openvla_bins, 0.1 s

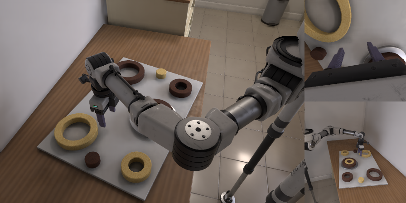R -159 52 853, -3 70 72, 33 -67 66, 66. Base. Camera 732, 3 -70 -72

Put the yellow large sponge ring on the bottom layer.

110 133 125 128 128 128 153 128 128 128
